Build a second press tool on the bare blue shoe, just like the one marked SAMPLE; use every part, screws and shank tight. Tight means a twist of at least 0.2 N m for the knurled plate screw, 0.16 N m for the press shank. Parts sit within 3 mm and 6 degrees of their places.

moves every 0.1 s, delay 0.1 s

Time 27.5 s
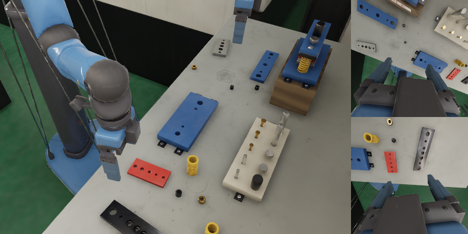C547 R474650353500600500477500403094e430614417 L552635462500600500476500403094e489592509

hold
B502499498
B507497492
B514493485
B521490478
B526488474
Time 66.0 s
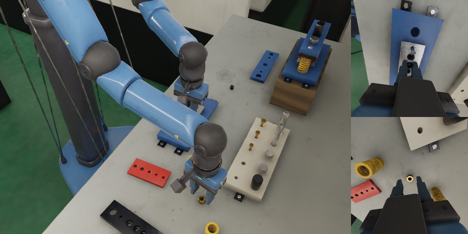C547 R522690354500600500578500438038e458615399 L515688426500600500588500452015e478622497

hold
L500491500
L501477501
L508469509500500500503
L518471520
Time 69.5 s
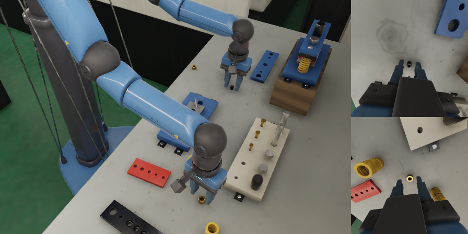C547 R522690354500600500578500438038e458615399 L555695469500600500588500452032e488623510

hold
hold
hold
hold
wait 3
L499483499
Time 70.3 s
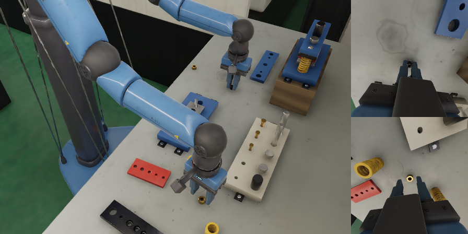C547 R522690354500600500578500438038e458615399 L555695469500600500588500452013e488623510

L495467495
L486463484
L476467473
L468476465
L465485461
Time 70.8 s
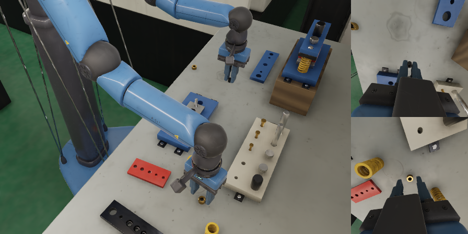C547 R522690354500600500578500438038e458615399 L551683464500600500588500452013e485624510

L464490460
L464492460
L464492460
L464492460
L464493459
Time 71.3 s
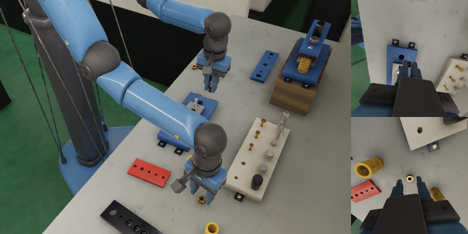C547 R522690354500600500578500438038e458615399 L530675441500600501588500452013e481624503

L465496461
L471503468
L478511476
L488513487
L496512496
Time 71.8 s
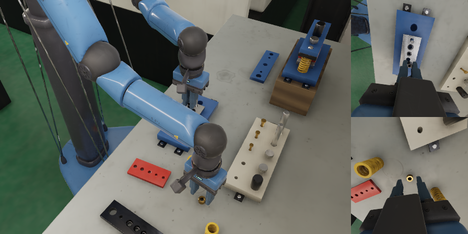C547 R522690354500600500578500438038e458615399 L513676422500600501588500452013e479621494

hold
hold
L500500500
hold
hold
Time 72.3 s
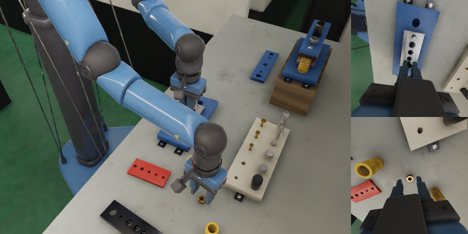C547 R522690354500600500578500438038e458615399 L512679421500600500588500452013e478621494

hold
hold
L499509500497500501500
L499517499495500502500
L499516500495500503500
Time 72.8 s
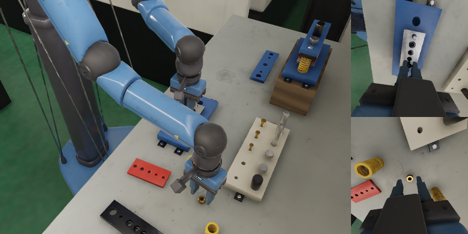C547 R522690354500600500578500438038e458615399 L512682421499600498588500452013e478621494

L500510500496500502500
L500506501497500501500
L499503501
L499502502
L500501502
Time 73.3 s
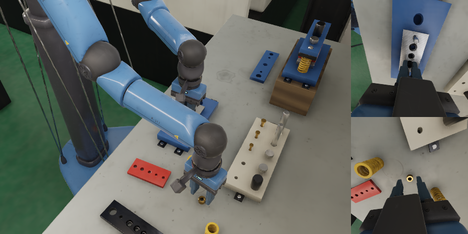C547 R522690354500600500578500438038e458615399 L512686421496600492588500452013e478622497

L501501502
L502501500501500500500
hold
L500501500502500499500
L499503500505500497500
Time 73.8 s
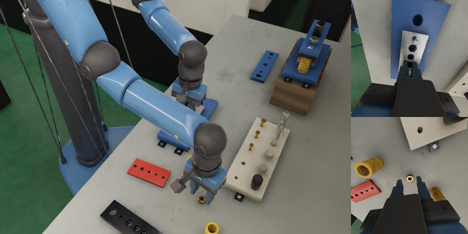C547 R522690354500600500578500438038e458615399 L512687421496600493588500452013e478622497

L499504499507500496500
L500503499
hold
L500499500500500500500
hold
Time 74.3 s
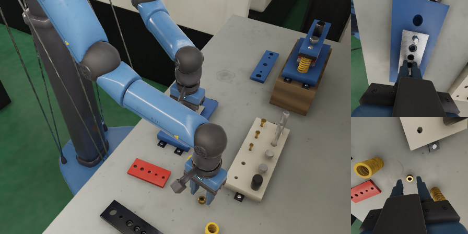C547 R522690354500600500578500438038e458615399 L512688421500600500588500452013e478621493

R500501500
R500509499
R500516499
R500515500
R500509500
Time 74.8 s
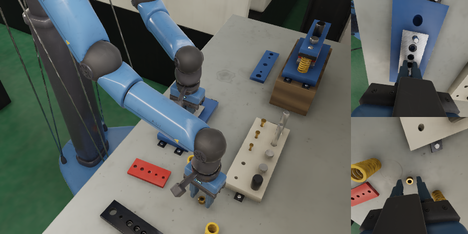C547 R522695354500600501578500438038e459615398 L512688421500600500588500452013e479621493

R500504500
hold
hold
R500499500500500500472 L500500500500500500514
L500500500500500500510
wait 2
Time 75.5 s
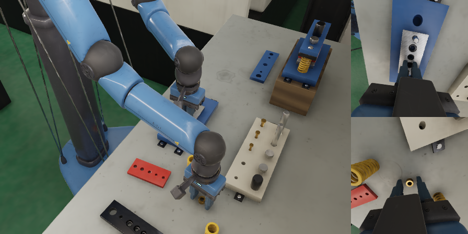C547 R522697353500600500578500438038e460614398 L512688421500600500588500452013e479621493

hold
hold
hold
hold
R500484502 L499484500
R499467505 L500468502
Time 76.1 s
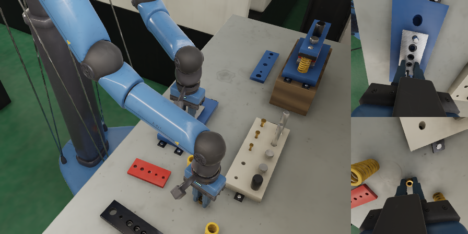C547 R522696354500600501578500438019e460614398 L512687421500600500588500452023e479621493

R496461516 L501460509
R493463529 L501462519500500500515
R491471541 L503478534
R490481548500500501500 L505497546
R490490552 L506509551
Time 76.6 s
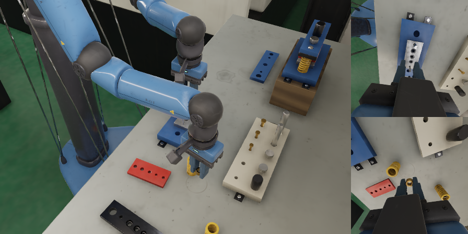C547 R519678367501600500578499438019e452620407 L513671432500600500588500452023e477623500

R489495553 L506513550
R489499552 L506515549
R489501552 L505515549
R488501552 L505515549
R489500550 L505515549
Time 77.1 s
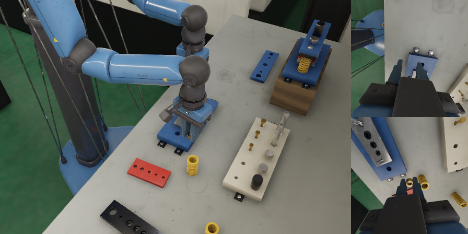C547 R514676396500600499578500438019e439626420 L517678459500600500588500452038e468628520

R491500544 L506514549
R492501536 L506514549
R495501525 L506514549
R497500514 L506514546
R499500506 L505512540
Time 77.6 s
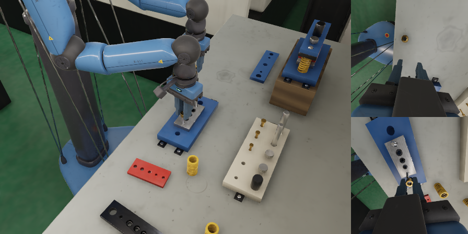C547 R509676415500600500578500438019e431627425 L520686486500600499588500452038e455627531

R499500502 L504510532
L502507522
L502504514
hold
L500500502
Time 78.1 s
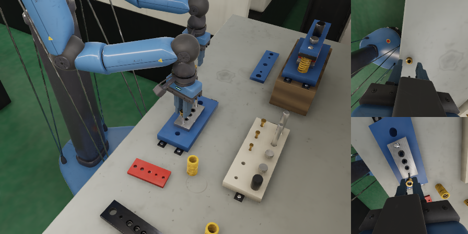C547 R509676416500600500578500438019e430628425 L521690499500600500588500452038e449627532

hold
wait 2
R500505500
R500509501
R500510501
R500509500
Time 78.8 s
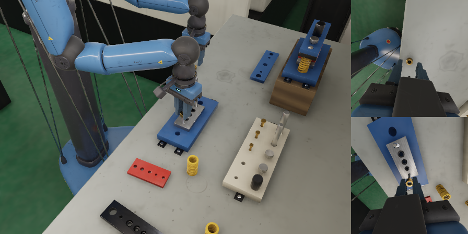C547 R509678416500600500578500438019e430628425 L521690499500600500588500452038e448627532

R500512500
R500515500
R500516500
R500514500
R500508500
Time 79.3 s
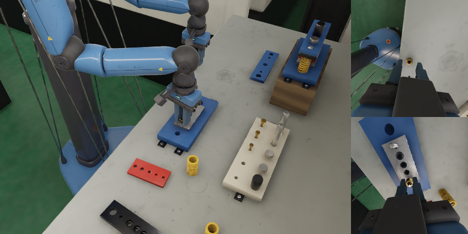C547 R509685416500600500578500438019e430628425 L521690499500600500588500452038e448627532

hold
hold
L500509499
L500517498
L500515499
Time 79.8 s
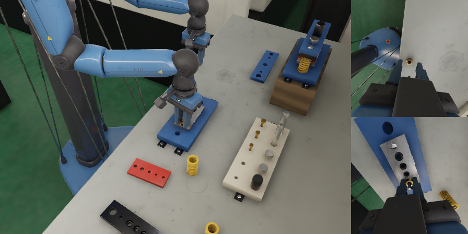C547 R509687416500600500578500438019e430628425 L521692499500600500588500452038e449627532

L500509500
L500504500
L500501500
hold
R499500500500500500514 L500500500500500500472
R499500500500500500510
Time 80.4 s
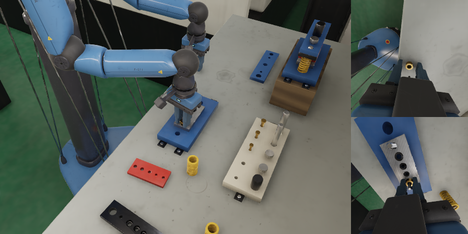C547 R509687416500600500578500438019e430628425 L521697499500600500588500452038e449627532

hold
hold
hold
R500500500
hold
hold
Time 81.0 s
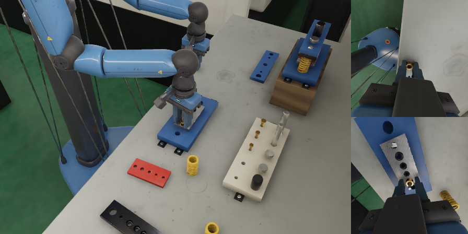C547 R509687416500600500578500438029e430628425 L521697499500600500588500452019e449627532

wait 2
R500484499 L500487491
R498469496500503500540 L500475480
R490472484500516500540 L500475465
R482484470500528500540 L499482453
R477499462500535500540 L499485446
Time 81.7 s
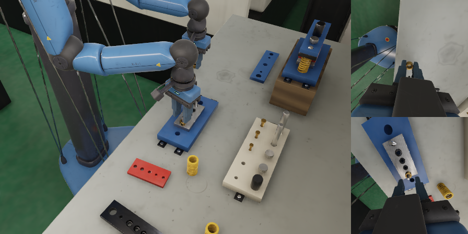C547 R507678413500600500572500430039e429628425 L521689491500600500588500452019e453627532

R476512460500537500500 L499486445
R476518460500537501500 L500485445
R475519460500537501500 L500485445
R476518461499536500500 L500485446
R478517463499534500500 L499486448
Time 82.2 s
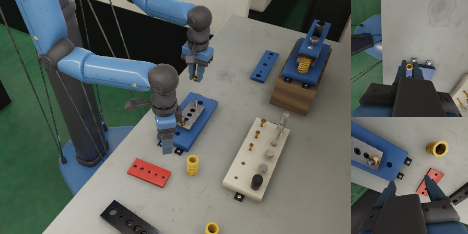C547 R495683392500600501511501401079e422628426 L521681461500600501588500452019e468628520

R481514469499529500500 L499487453
R485511476499523500500 L500490461
R490507484500515500500 L500495474
R494504490500509500500 L500500486
L500502495
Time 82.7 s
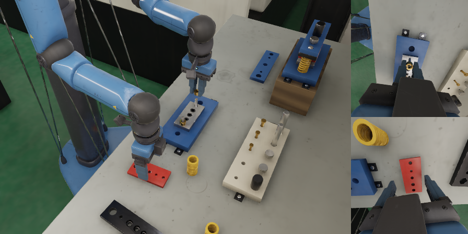C547 R485690377500600501463501407079e422628425 L521675438500600501588500452019e477625504

R499500499499501501500
hold
R500500500500500500500
hold
hold
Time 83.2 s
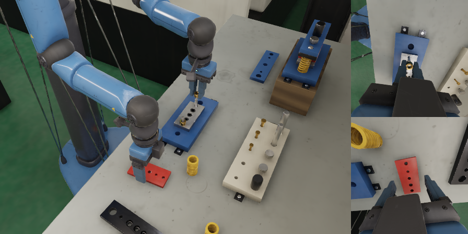C547 R485691375500600500459500409079e422628425 L521676437500600500588500452019e477624504

hold
L499505501
L499510501
L499510500
L500509499
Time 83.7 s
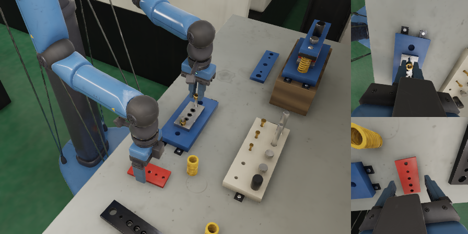C547 R485691375500600500459500409079e422628425 L520679437500600500588500452019e477624504

L500512500
L500515500
L500516500
L500513500
L500507500
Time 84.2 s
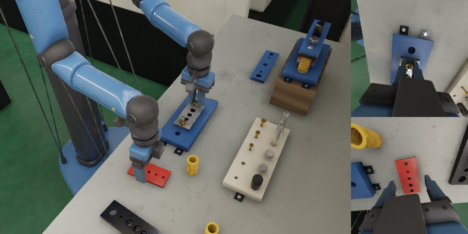C547 R485691375500600500459500409079e422628425 L520686437500600500588500452019e477624504

hold
hold
R501508500
R501516501
R500514501
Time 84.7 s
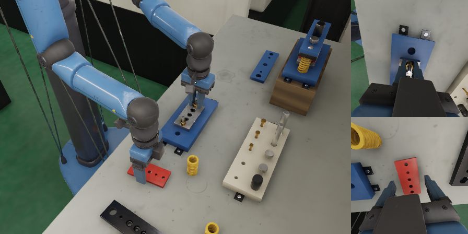C547 R485693375500600500459500409079e422628425 L520687437500600500588500452019e477624504

R500509500
hold
hold
R500500500500500500467 L500501500500500500515
L500501500500500500510
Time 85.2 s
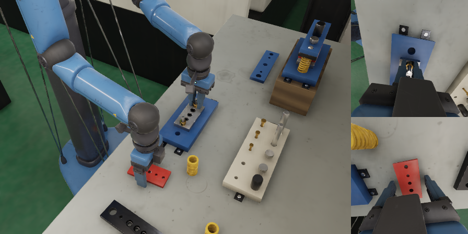C547 R485697375500600500459500409079e423628425 L520687437500600500588500452019e477624504

hold
hold
hold
hold
hold
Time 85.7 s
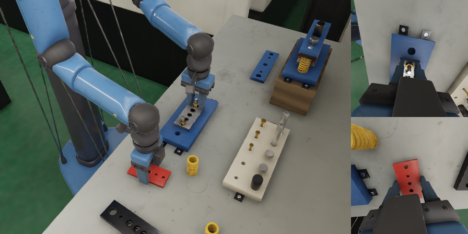C547 R485697375500600500459500409056e423628425 L520688437500600500588500452029e477624504

hold
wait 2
R500482502500501500500 L500484500
R501466506500505500500 L501469501
R507458519499516500500 L506461504
R511460534500528500500 L514462509
